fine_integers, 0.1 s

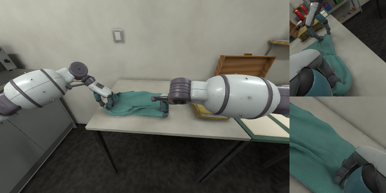R 698 -90 26, 0 0 -100, 100 2 0, 32, tips 21 32 153, 30 84 155, 6 84 154. L 722 267 36, 1 0 -100, 2 100 0, 7, tips 22 -42 153, 30 -69 155, 6 -70 155. Base. Head 3 35. Camera 266 5 443, 82 4 -57, 5 -100 0
69774,-8983,2591,-21993,-22402,54,3178,2102,3210,15308,2993,8431,15487,570,8427,15433,72205,26732,3581,379,31355,-59,725,2189,-4158,15320,2993,-6897,15494,560,-6951,15453,0,0,0,518,6125

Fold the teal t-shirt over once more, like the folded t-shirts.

69782,-8988,2565,-22010,-22406,49,3197,2084,3145,15339,2996,8425,15494,670,8427,15533,72202,26823,3580,378,31361,-55,0,2089,-4658,15320,2993,-6297,15494,560,-6451,15453,4,-1,0,520,6127
